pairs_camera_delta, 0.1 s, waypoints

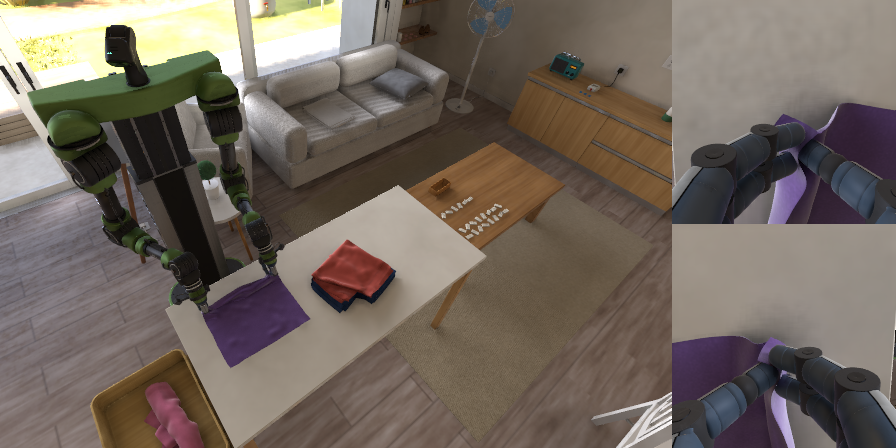R -532 331 1428, -11 61 79, -57 -69 45, 0, tips 0 -13 145, 12 -1 146, -12 0 146. L -292 203 1556, -10 61 79, 64 64 -42, 0, tips 0 18 144, 12 5 144, -12 3 145. Base. Camera 2140, 5 -66 -75

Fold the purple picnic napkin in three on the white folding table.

R: position x=+8 y=+0 z=-14 rotation rx=+2.3 ry=-0.9 rz=+1.0 grip=+1 thumb thumb_x=+0 thumb_y=+16 thumb_z=-7 index index_x=+0 index_y=-10 index_z=-6 middle middle_x=+0 middle_y=-12 middle_z=-6 | L: position x=+8 y=+1 z=-14 rotation rx=+2.2 ry=-1.8 rz=+1.1 grip=+1 thumb thumb_x=+0 thumb_y=-8 thumb_z=-3 index index_x=+0 index_y=+6 index_z=-3 middle middle_x=+0 middle_y=+7 middle_z=-4 | base forward=+0 left=+0 turn_left=+0.0
